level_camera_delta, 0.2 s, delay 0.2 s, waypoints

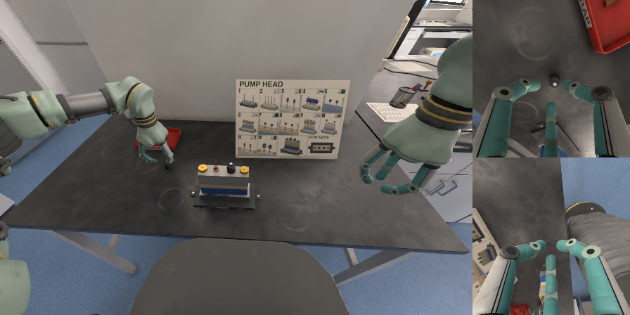R 306 293 223, 0 100 0, -68 0 -73, 21, tips 0 -18 147, 16 10 146, -16 9 147. L -272 447 444, 0 100 0, 4 0 100, 42, tips 0 29 146, 25 -15 147, -25 -15 147. Base. Head 3 45. Camera 1332, 0 71 70, 100 0 0

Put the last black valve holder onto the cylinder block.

R500500500500500500499t500501499i500500500m500500500 L501512500500493500499t500500500i500500500m500500500 B500500500
